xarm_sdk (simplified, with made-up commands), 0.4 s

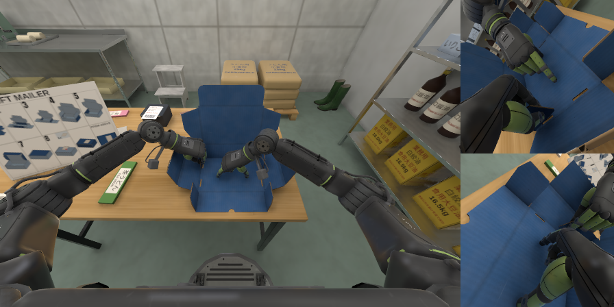R 438 -7 14, 8 -1 -100, 2 100 -1, 71, tips 15 -12 122, 15 104 124, 6 44 74, -10 40 66, -21 39 60. L 482 121 47, 21 -10 -97, 2 100 -10, 0, tips 14 -42 123, 16 -53 126, 6 -46 60, -10 -43 56, -22 -42 51. Base. Head 0 49. Camera 96 1 538, 66 0 -75, 0 -100 0
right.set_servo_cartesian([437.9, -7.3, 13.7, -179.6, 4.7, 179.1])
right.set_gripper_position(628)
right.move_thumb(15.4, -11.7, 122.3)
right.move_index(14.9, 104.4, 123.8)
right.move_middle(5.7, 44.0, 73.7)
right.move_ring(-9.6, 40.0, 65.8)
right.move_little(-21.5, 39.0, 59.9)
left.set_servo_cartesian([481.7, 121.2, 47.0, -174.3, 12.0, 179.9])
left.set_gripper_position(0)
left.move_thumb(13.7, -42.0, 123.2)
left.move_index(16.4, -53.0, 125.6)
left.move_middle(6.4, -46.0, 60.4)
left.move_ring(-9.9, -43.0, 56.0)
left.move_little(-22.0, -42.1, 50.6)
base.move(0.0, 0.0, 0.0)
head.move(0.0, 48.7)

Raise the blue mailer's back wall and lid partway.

right.set_servo_cartesian([439.1, -11.5, 2.7, -176.8, 4.4, 178.8])
right.set_gripper_position(496)
right.move_thumb(15.4, -11.4, 122.9)
right.move_index(15.1, 91.3, 126.9)
right.move_middle(5.7, 44.0, 73.8)
right.move_ring(-9.6, 40.0, 65.9)
right.move_little(-21.3, 39.1, 59.9)
left.set_servo_cartesian([496.6, 124.9, 58.6, -174.7, 9.8, 179.7])
left.move_thumb(21.7, -80.1, 99.2)
left.move_index(26.0, -11.5, 97.3)
left.move_middle(6.3, -44.9, 63.3)
left.move_ring(-10.1, -42.8, 55.9)
left.move_little(-21.6, -42.2, 50.5)
